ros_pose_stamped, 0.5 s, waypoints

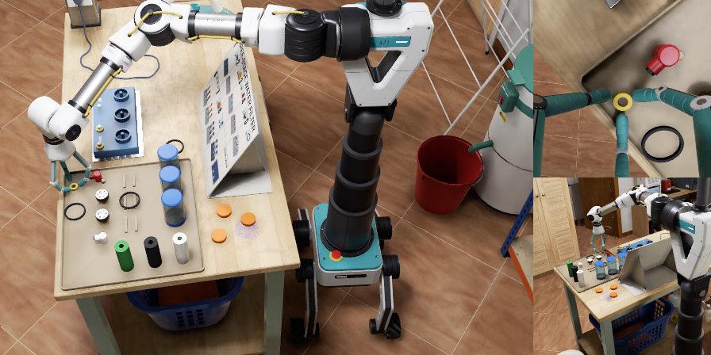R 108 -872 884, 0 0 -100, 87 50 0, 28, tips 0 -22 199, 17 10 198, -17 10 199. Base. Camera 1321 -378 2414, -62 4 -78, 5 100 1
pose: {position: {x: 0.1082, y: -0.8723, z: 0.8837}, orientation: {x: -0.501, y: -0.866, z: -0.001, w: 0.001}}
gripper: {position: 0.0285}
thumb: {thumb_x: 0.0000, thumb_y: -0.0217, thumb_z: 0.1986}
index: {index_x: 0.0175, index_y: 0.0101, index_z: 0.1985}
middle: {middle_x: -0.0174, middle_y: 0.0101, middle_z: 0.1986}
base: {forward: 0.0000, left: 0.0000, turn_left: 0.000}

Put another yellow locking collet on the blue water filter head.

pose: {position: {x: 0.1082, y: -0.8725, z: 0.8751}, orientation: {x: -0.501, y: -0.865, z: 0.000, w: 0.001}}
gripper: {position: 0.0329}
thumb: {thumb_x: 0.0000, thumb_y: -0.0215, thumb_z: 0.1997}
index: {index_x: 0.0188, index_y: 0.0111, index_z: 0.1996}
middle: {middle_x: -0.0201, middle_y: 0.0114, middle_z: 0.1991}
base: {forward: 0.0001, left: -0.0001, turn_left: 0.000}
